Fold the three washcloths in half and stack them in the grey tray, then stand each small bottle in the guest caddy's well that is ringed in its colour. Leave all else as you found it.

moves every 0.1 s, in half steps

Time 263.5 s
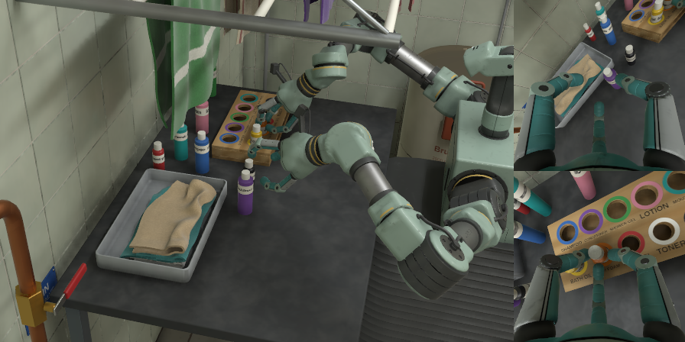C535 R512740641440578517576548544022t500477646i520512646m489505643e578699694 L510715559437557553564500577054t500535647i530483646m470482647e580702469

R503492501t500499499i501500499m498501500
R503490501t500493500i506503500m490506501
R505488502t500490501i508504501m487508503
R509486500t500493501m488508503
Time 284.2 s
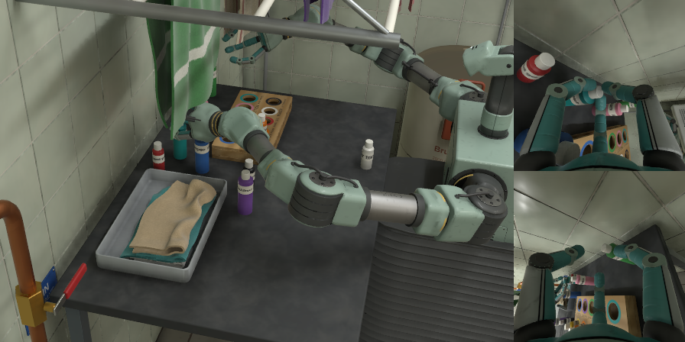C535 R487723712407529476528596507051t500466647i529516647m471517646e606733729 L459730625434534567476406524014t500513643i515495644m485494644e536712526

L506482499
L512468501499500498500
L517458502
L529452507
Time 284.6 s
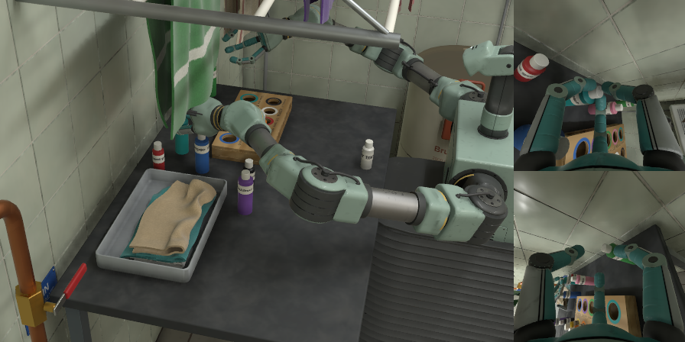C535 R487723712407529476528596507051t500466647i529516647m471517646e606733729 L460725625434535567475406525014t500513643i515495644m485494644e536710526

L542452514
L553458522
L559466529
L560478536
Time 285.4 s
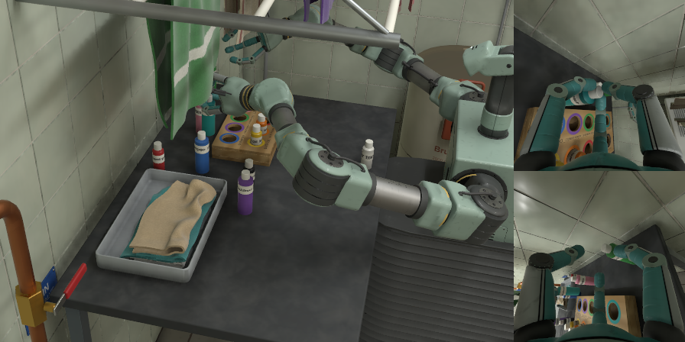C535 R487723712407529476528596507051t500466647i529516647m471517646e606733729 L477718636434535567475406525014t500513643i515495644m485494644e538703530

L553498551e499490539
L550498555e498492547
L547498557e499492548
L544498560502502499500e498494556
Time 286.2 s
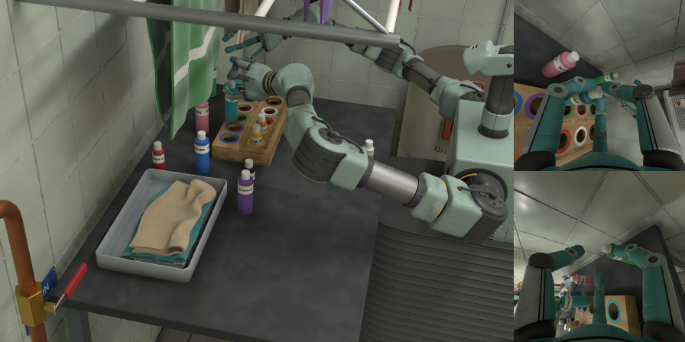C535 R487723712407529476528596507051t500466647i529516647m471517646e606733729 L490719656436536568475407525014t500513643i515495644m485494644e538699545

L535498565
L533498566500502500500
L533498566
L531498565501502502500e511500567
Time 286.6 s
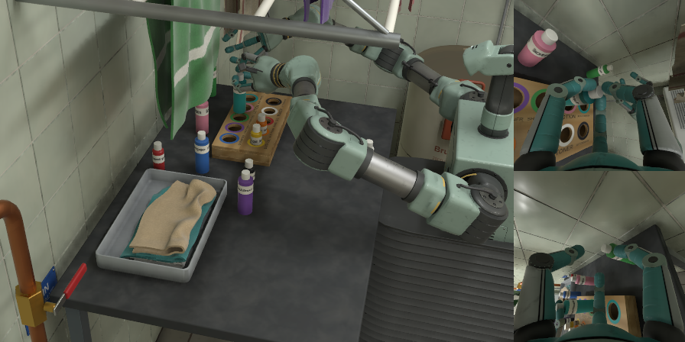C535 R487723712407529476528596507051t500466647i529516647m471517646e606733729 L495719667436536568475407526014t500513643i515495644m485494644e539699555

L529500566e514500568
L527500567501502502500
L526498568500502500500
L523498563
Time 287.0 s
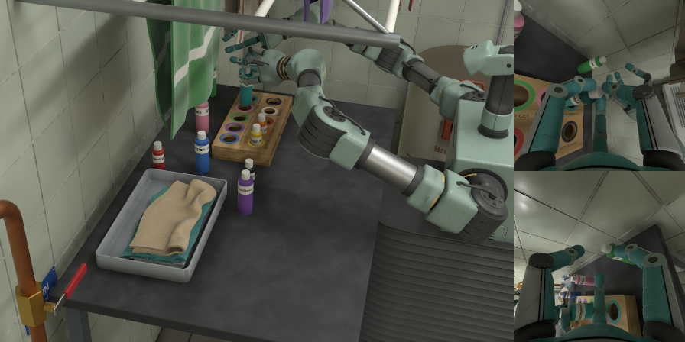C535 R487723712407529476528596507051t500466647i529516647m471517646e606733729 L499719678437535569476407526014t500513643i515495644m485494644e541699565

L518498554500502500500
L514498542
L509498529
L505498518
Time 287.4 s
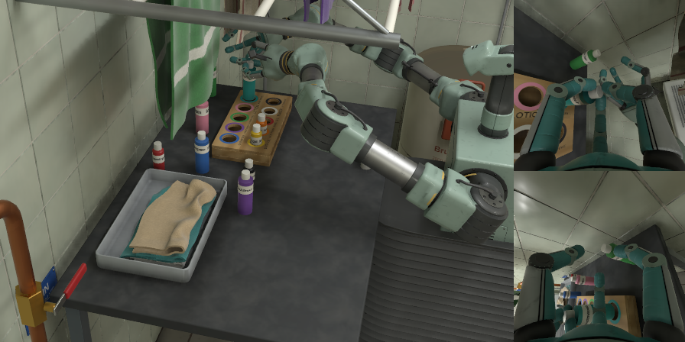C535 R487723712407529476528596507051t500466647i529516647m471517646e606733729 L501720685437536569476407526014t500513643i515495644m485494644e544700573

hold
hold
hold
L503496496
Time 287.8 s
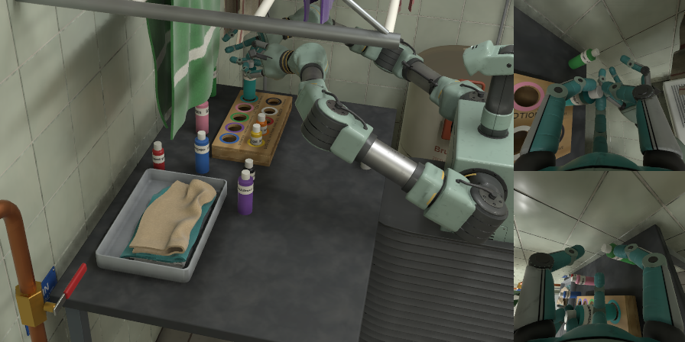C535 R487723712407529476528596507051t500466647i529516647m471517646e606733729 L501720686437535569476407526014t500513643i515495644m485494644e544700575

hold
hold
hold
hold
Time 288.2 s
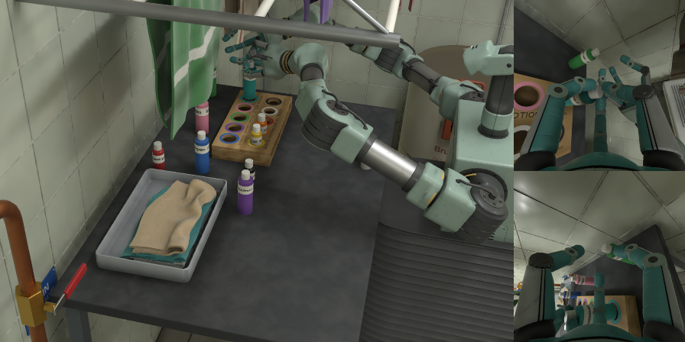C535 R487723712407529476528596507051t500466647i529516647m471517646e606733729 L501720686437535569476407526014t500513643i515495644m485494644e544700574

hold
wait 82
L501500497
L500500496502502499500
L500502496
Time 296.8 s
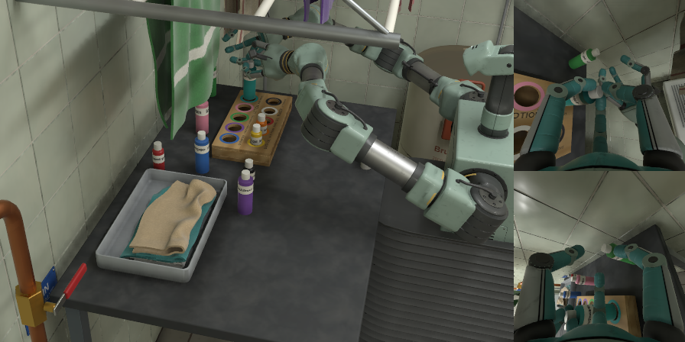C535 R487723712407529476528596507051t500466647i529516647m471517646e606733729 L501720686437535569476407526014t500513643i515495644m485494644e544700574

L500502496
L501504497
L502506499
L502508499
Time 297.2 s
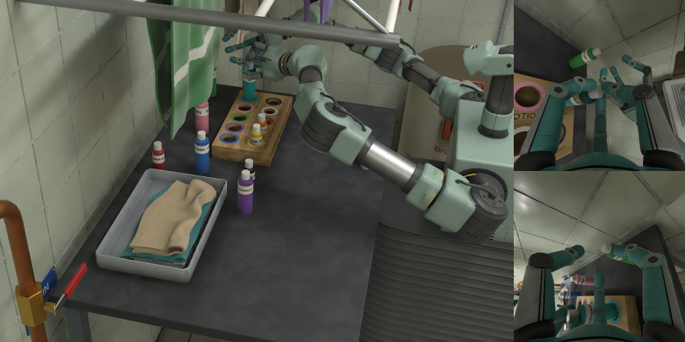C535 R487723712407529476528596507051t500466647i529516647m471517646e606733729 L501721686438535570475406526014t500513643i515495644m485494644e543701574

L501510497500498500500
L501510497
L501510497
L504510498
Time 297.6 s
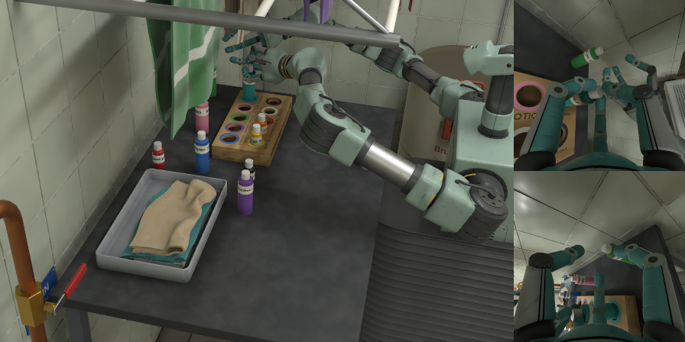C535 R487723712407529476528596507051t500466647i529516647m471517646e606733729 L501723686438535570475407525014t500513643i515495644m485494644e543702574

L503512496
L503512496
L501512497
L501510497
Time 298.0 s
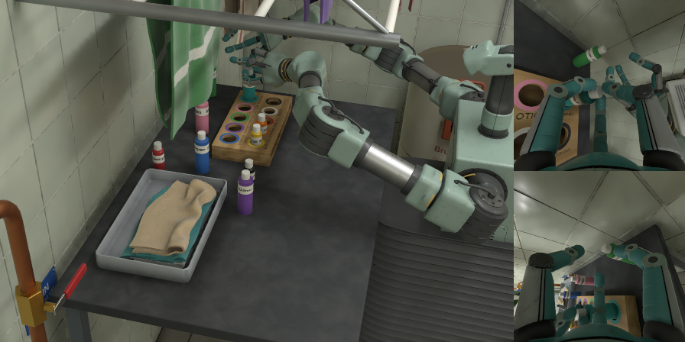C535 R487723712407529476528596507051t500466647i529516647m471517646e606733729 L501725686438535570475407525014t500513643i515495644m485494644e542704574

L502510499
L504508498
L503506496
hold
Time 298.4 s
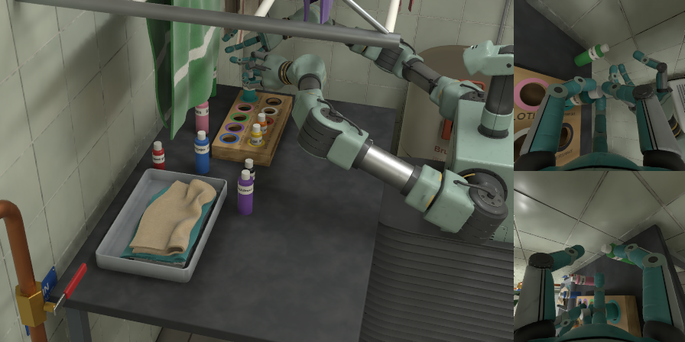C535 R487723712407529476528596507051t500466647i529516647m471517646e606733729 L501727686438535570475407525014t500513643i515495644m485494644e542705574

L501502497
hold
hold
hold
hold
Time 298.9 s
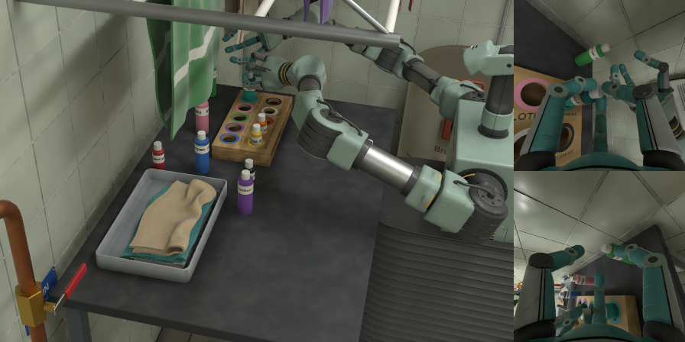C535 R487723712407529476528596507051t500466647i529516647m471517646e606733729 L501728686438535570475407525013t500513643i515496644m485495644e542705574

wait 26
L501494497t500501500i492501497m508501497
L501492497t500505502i497498500m503498500
L501490497t500509503i504494502m497494502
L503488496t500510503i506493502m494493502
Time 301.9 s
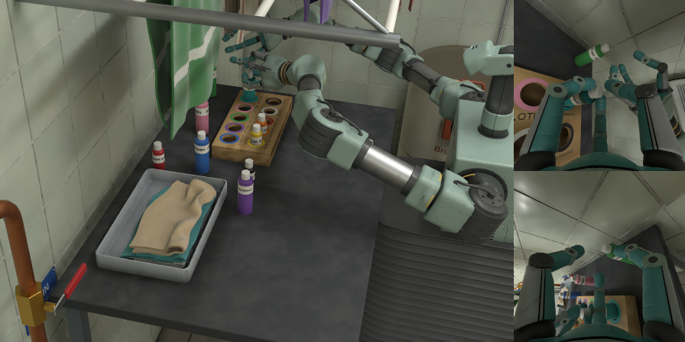C535 R487723712407529476528596507051t500466647i529516647m471517646e606733729 L501727686438536570475407525021t500519645i517493645m483492645e542705574

L503488496t500510502i509491502m491492502
L503486496t500505501i506495501m494496501
L503486496t500505500i505496500m495497500
L504484495t500503500
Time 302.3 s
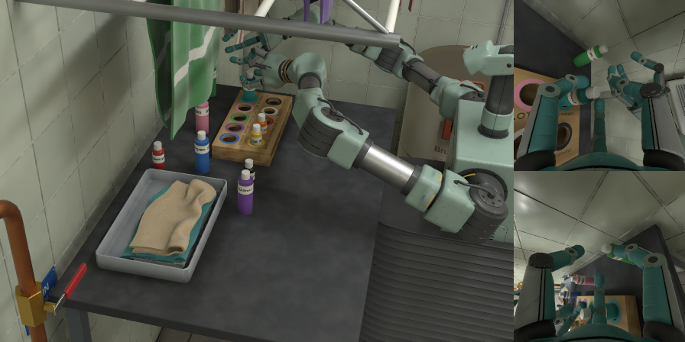C535 R487723712407529476528596507051t500466647i529516647m471517646e606733729 L501726686438535570475407525040t500527646i524486646m476486647e542704574

L505484493
L509482491
L509478488
L513476486e505480493
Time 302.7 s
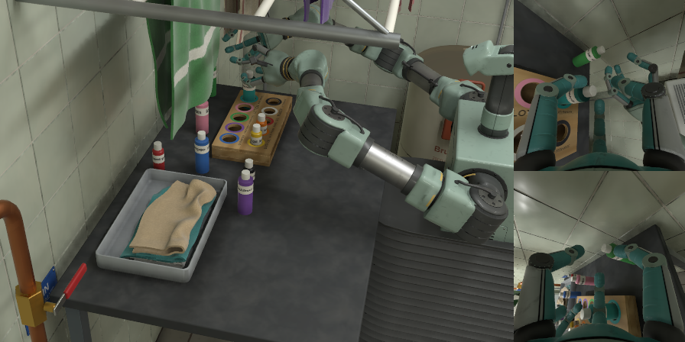C535 R487723712407529476528596507051t500466647i529516647m471517646e606733729 L502723684438535570475406525042t500529647i525485646m475486646e542702573

L513476486
L511478487
L506484490
hold
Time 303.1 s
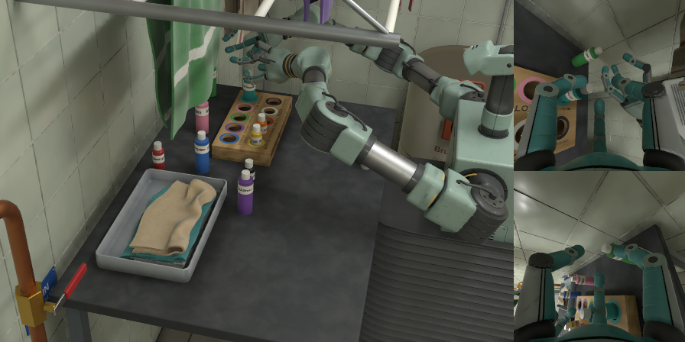C535 R487723712407529476528596507051t500466647i529516647m471517646e606733729 L503720683438535570475406525042t500529647i525485646m475486646e543699571

hold
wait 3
L500496491t500501500
L494494481t500502500i501500500m499499500
L488492465500498500500
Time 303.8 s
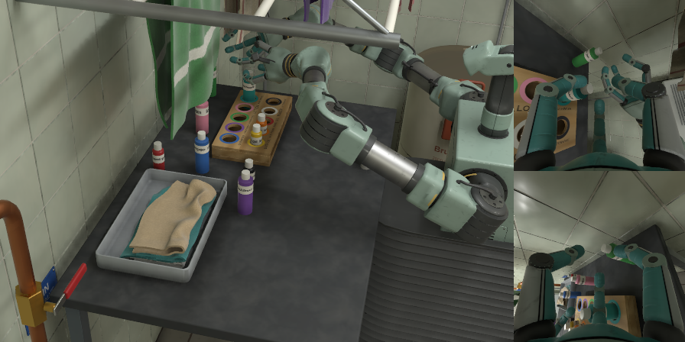C535 R487723712407529476528596507051t500466647i529516647m471517646e606733729 L503720682438535570475407525043t500530647i526485646m474485646e543699570

L480492451t500502500i502499500m498499500
L475492441501496502500
L471492434501496502500t500502500i502499500m498499500
L467494431501496502500
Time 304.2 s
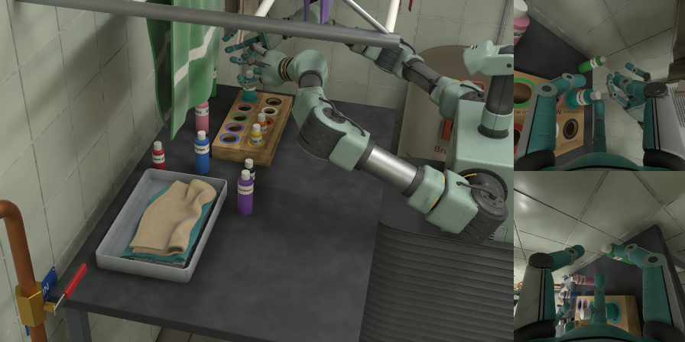C535 R487723712407529476528596507051t500466647i529516647m471517646e606733729 L499719674436535569475406525047t500532647i527484646m473484646e541699563

L466496430499494503500i501499500
L463498431t500501500
L458500434500494500500e491504450
L451504440500494500500
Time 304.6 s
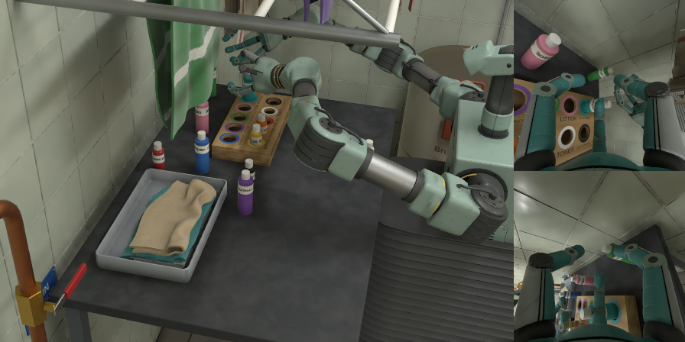C535 R487723712407529476528596507051t500466647i529516647m471517646e606733729 L493719663434535567475406524050t500533647i528484646m472484646e539699554

L446506447500492500500t500501500i501499500m499499500
L441510455
L438512461500494500500
L436514466500494500500
